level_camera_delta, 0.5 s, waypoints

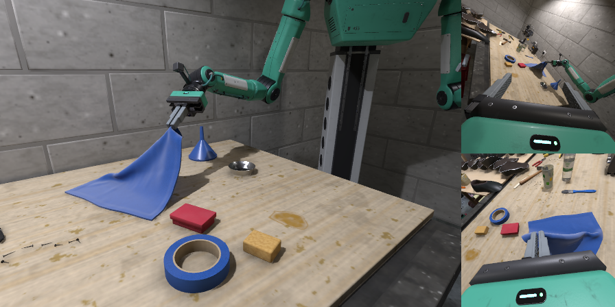R -164 137 690, -34 56 -76, -91 1 41, 4. L 577 16 588, -99 7 -8, -10 -40 91, 110. Camera 323, 0 31 95, 100 1 0

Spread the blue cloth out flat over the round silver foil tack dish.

R523496523500494500496 L500500500500500500500
